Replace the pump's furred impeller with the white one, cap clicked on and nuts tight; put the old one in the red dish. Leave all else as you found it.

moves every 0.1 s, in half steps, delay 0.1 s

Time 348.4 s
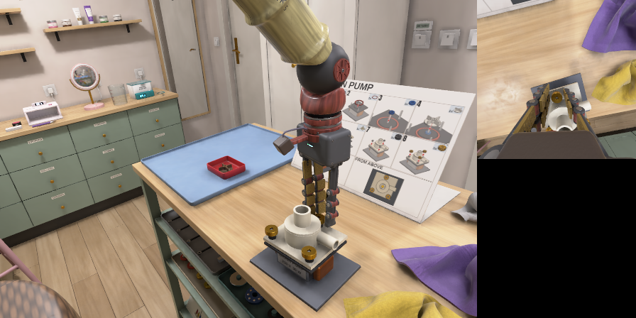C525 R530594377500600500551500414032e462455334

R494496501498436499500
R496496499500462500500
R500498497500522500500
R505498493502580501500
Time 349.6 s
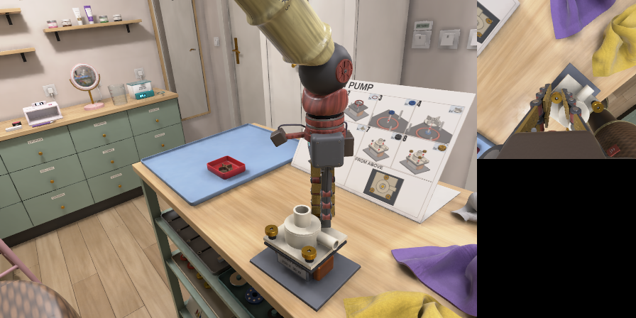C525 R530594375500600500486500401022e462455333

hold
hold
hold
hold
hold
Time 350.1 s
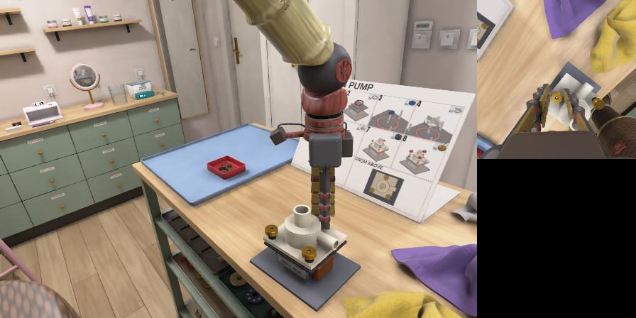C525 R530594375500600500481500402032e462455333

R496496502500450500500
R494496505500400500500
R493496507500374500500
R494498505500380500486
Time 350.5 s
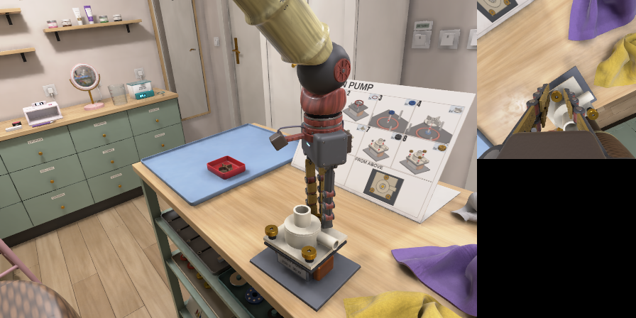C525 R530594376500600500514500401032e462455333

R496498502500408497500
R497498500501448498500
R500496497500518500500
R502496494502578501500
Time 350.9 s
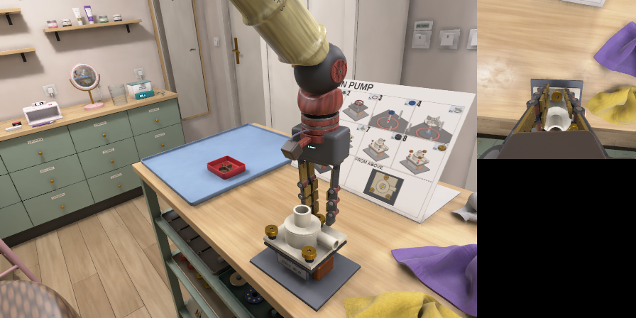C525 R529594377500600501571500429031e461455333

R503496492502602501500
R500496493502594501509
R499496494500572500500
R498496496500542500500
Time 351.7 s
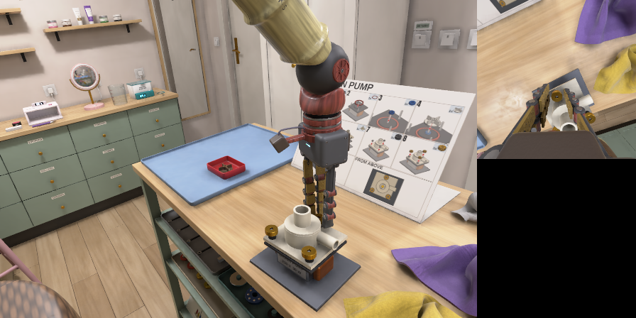C525 R529594376500600500536500407032e462455333

R496498502500428500500
R497496500500458500500
R500496497500520500500
R502496494500578500500
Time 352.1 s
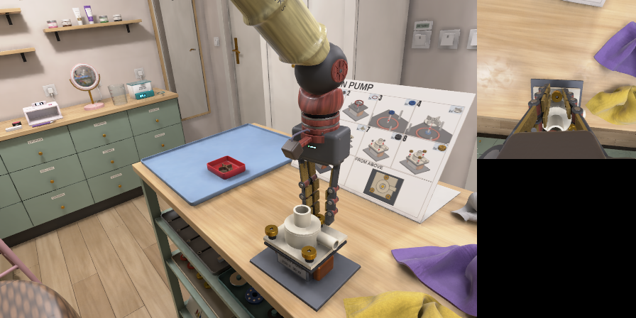C525 R529594377500600500571500429024e462455334

R500496493502602501492
R500496493502594501500
R499496494502572501500
R498496496500550500504
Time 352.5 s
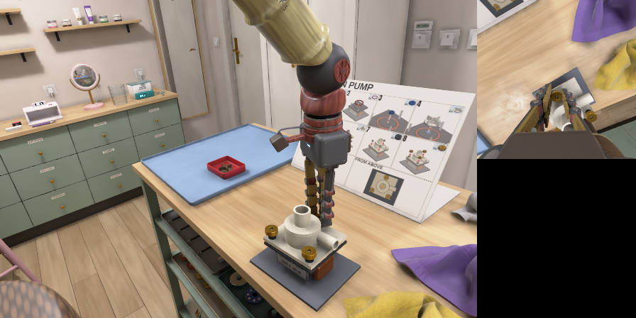C525 R530594376500600500514500401022e462455333

R498496496500526500500
R497496498500510500500
hold
hold
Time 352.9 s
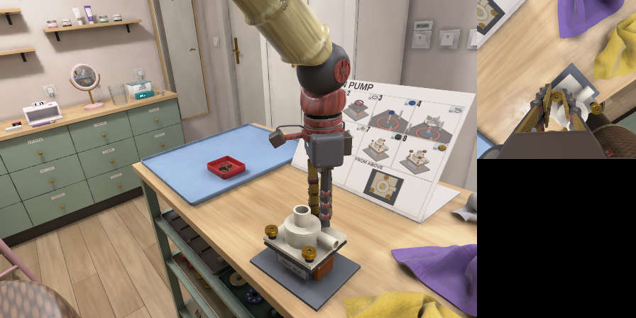C525 R530594376500600500497500400022e462455333

hold
hold
R498496499500498500515
R498496499500494500510
R498496499500484500500
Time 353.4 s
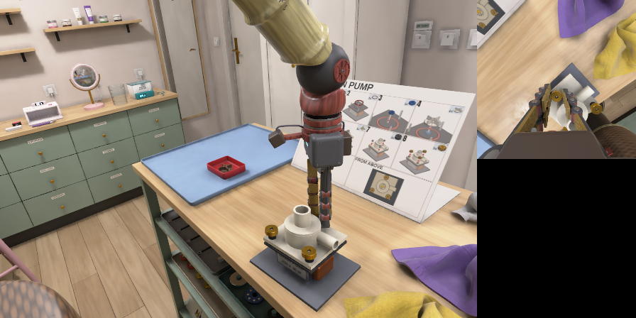C525 R529594376500600500497500400026e462455333

R499498502500472500500
R499498502500444500500
R498498503500418500500
R496496502500412500500
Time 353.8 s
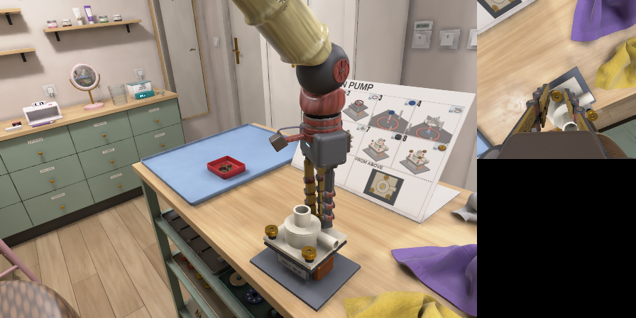C525 R529594376500600500526500403032e462455333

R496496502501422498486
R497496500501440498500
R497498500500462500500
R498496499500512500500
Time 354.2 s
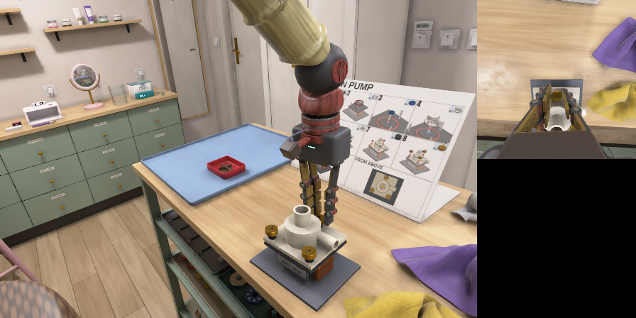C525 R529594377500600501567500426024e461455333

R501496496500558500492
R501496496500568500500
R501496496500552500500
R500496497500528500504
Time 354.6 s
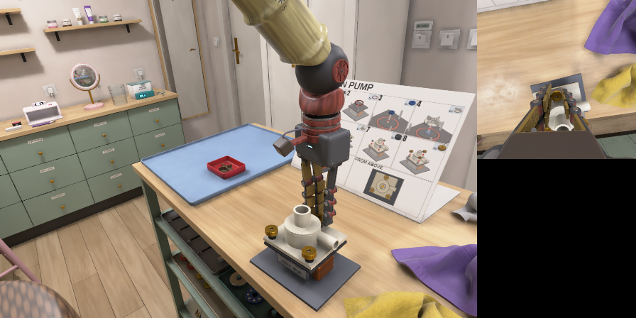C525 R529594376500600500547500412022e462455333

hold
hold
hold
hold
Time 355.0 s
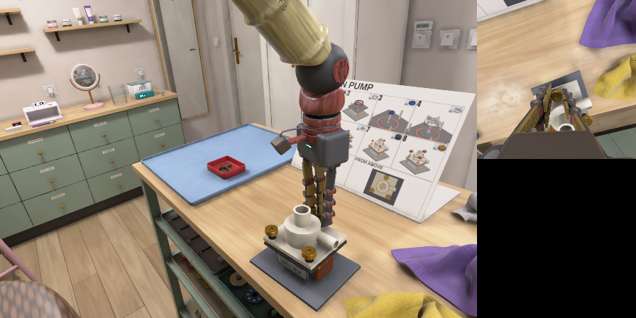C525 R529594376500600500536500407022e462455333

hold
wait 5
R498496499500530500500
R500496497500558500500
R498496496502560501500
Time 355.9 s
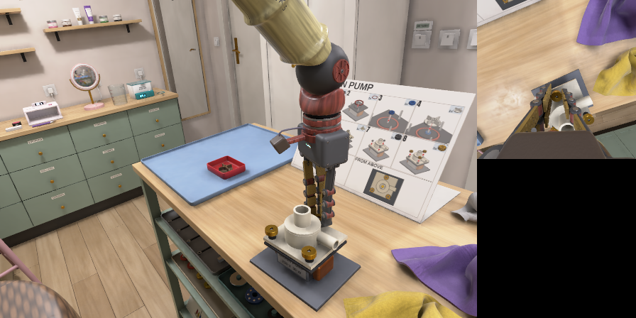C525 R529594376500600500524500403022e462455333

R500496497502546501500
R498496499500526500500
Re514492508
Re514492508
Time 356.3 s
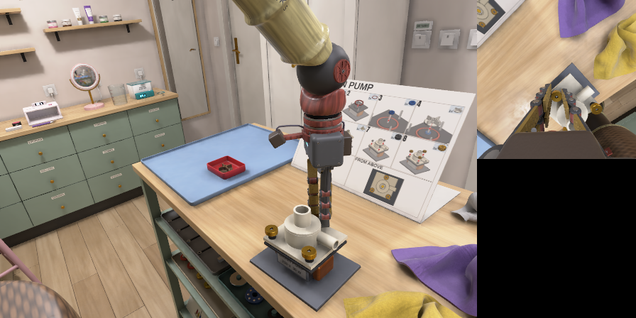C525 R529594376500600500497500400022e462455333

hold
hold
hold
R498496499500498500515
R497496500500494500510
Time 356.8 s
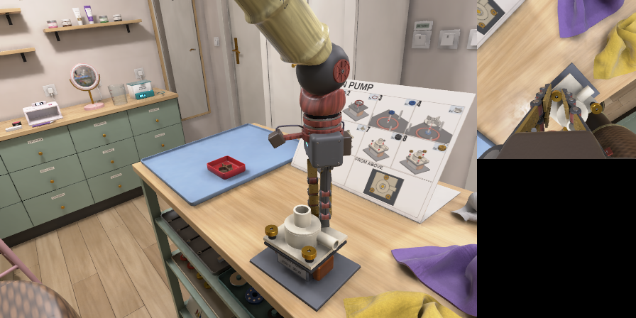C525 R529594376500600500497500400022e463454334

R497496500500486500500
R499496502500472500500
R499496502500444500500
R498498503500418500500
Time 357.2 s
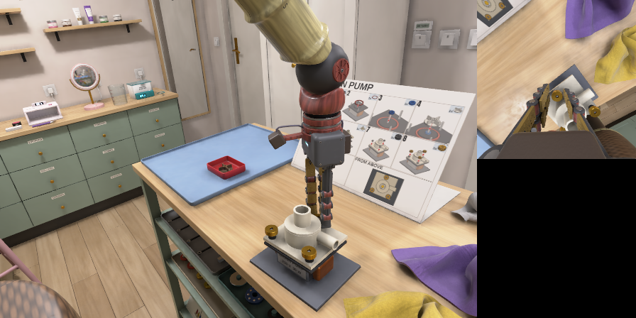C525 R529594376500600500511500401032e462454334

R496498502500412500500
R496498502500422500486
R497496500501440498500
R497496500501460498500
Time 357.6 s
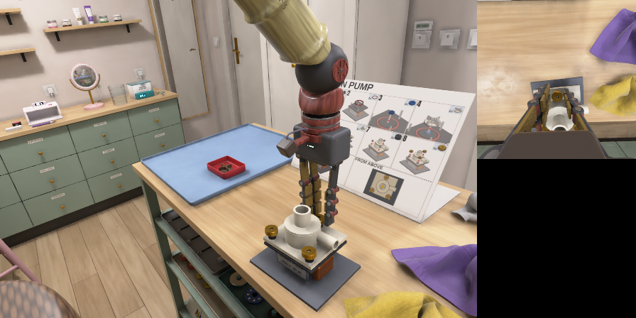C525 R529594377500600500563500423026e462454334

R498496499500506500500
R500496497500550500500
R501496496500566500493
R498496496502560501504
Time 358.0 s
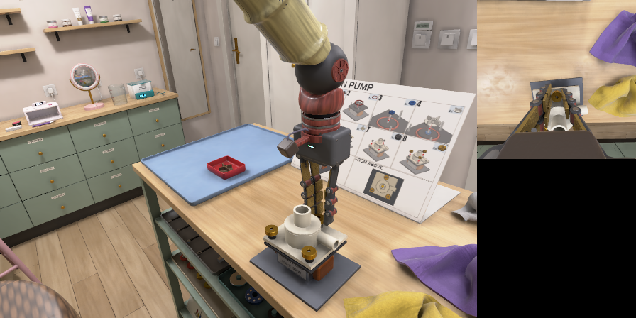C525 R529594377500600500555500416022e462454334

R498496496502552501500
R498496496502542501500
R497496498500526500500
R497496498500512500500
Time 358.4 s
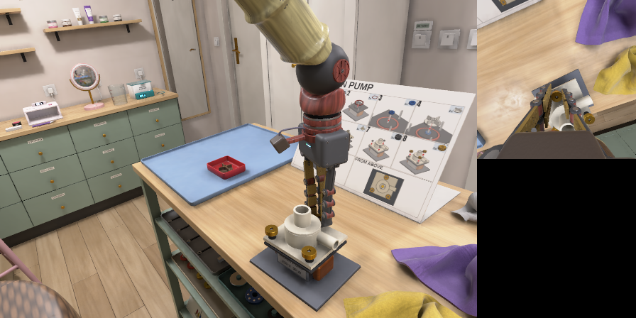C525 R529594376500600500526500403022e462454334

hold
R497496500
hold
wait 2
R497496498502520501500
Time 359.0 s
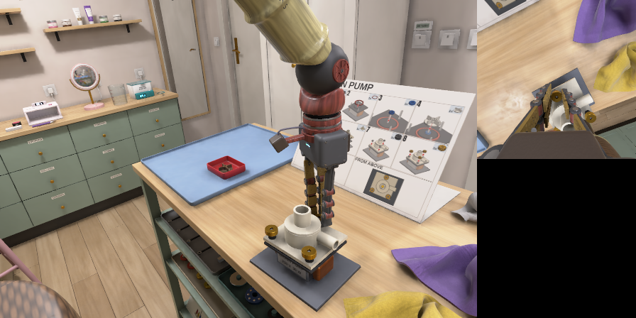C525 R529594376500600500523500403022e462454334

R497496498502538501500
R497496498502540501500
R497496498500532500500
R498496499500520500500
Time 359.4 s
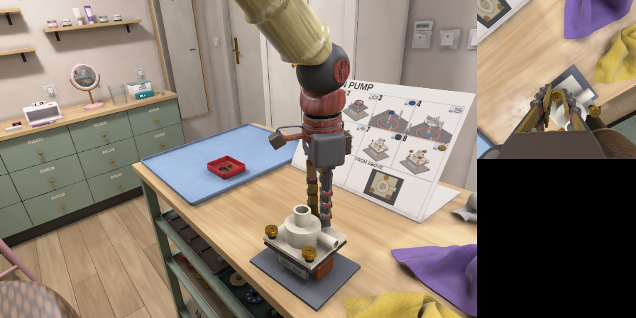C525 R529594376500600500503500400022e462454333

hold
hold
R497496500500500500515
R497496500500496500510
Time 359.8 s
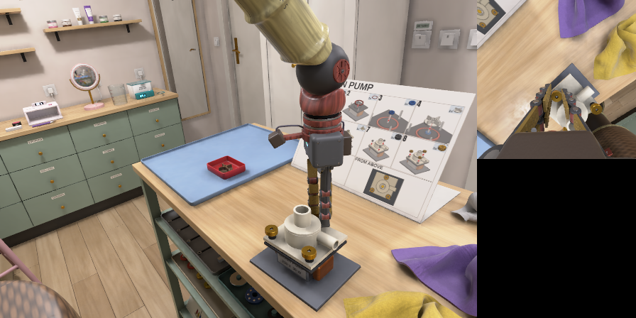C525 R529594376500600500498500400022e462454333

R497496500500486500500
R497496500500472500500
R498496503500444500500
R498496503500420500500
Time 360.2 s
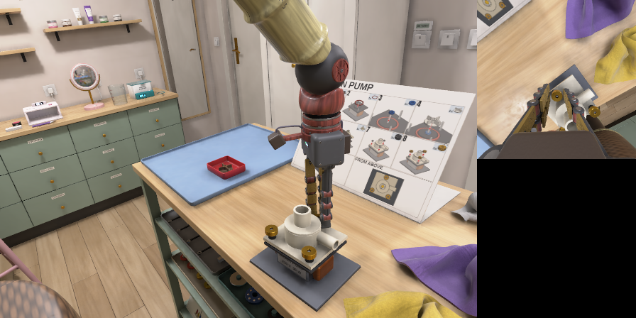C525 R529594376500600500512500401033e462454334

R498496503500414500500
R497498500500422500486
R497498500500438500500
R496498499500460500500
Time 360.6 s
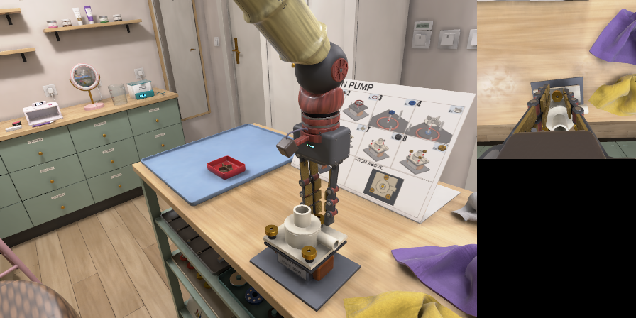C525 R529594377500600500564500423026e462454334

R498496499501512498500
R500496497500558500492
R501496496502570501500
R500496497502554501500
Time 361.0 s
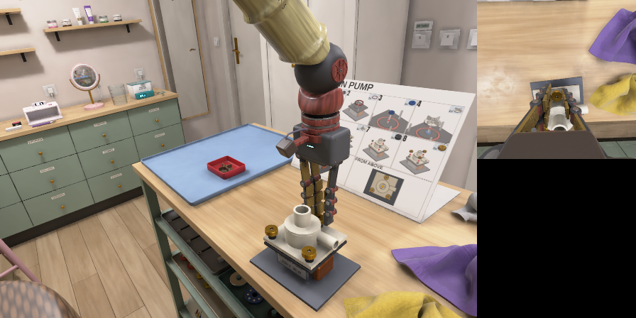C525 R529594377500600500553500415023e462454334

R500496497501530498500
R498496499500514500500
hold
hold
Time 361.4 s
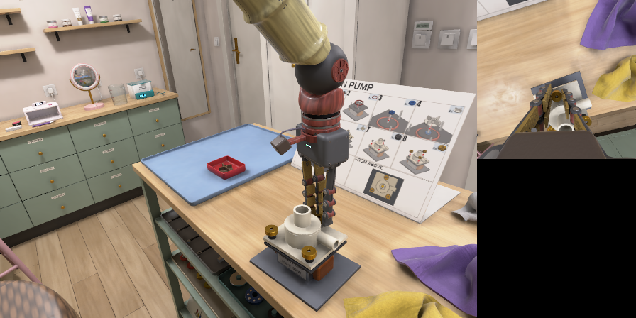C525 R529594376500600500538500408023e462454334

R498496499500504500514
R498496499501504498510
hold
hold
hold
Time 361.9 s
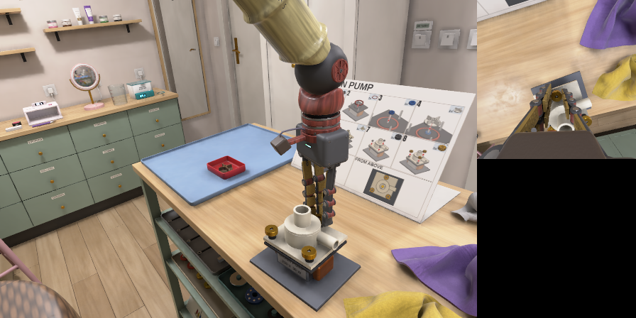C525 R529594376501600500538500407023e462454334

hold
hold
hold
hold
hold
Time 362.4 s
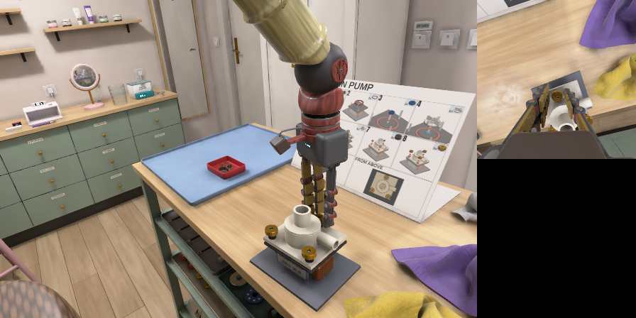C525 R529594376501600500536500407033e462454334

R497476498500498500500
R496454495500490500500
R496432488500472500500
R492428477499452502500
R489436470500434500500
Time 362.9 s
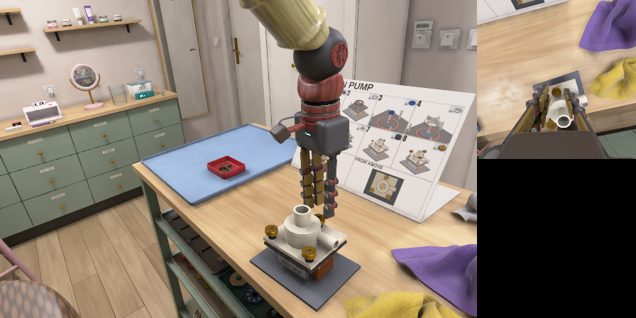C525 R529586376501600500544500410033e459450331

R487454466500422500500
R486472464498416499500
R486482464497412500500
R485490462497410500500
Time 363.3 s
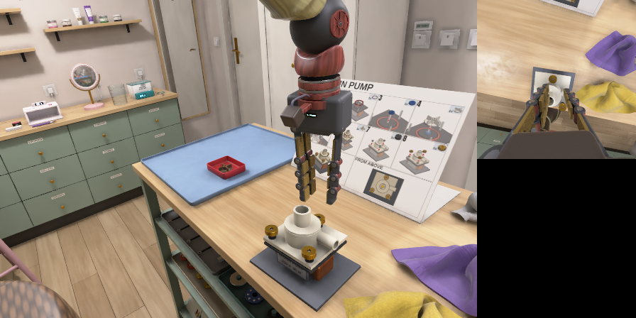C525 R527577370501600501583500444033e453444326

R485496462498410499500
R485502462498410499500
R486506461498410499500
R486512464498410499500
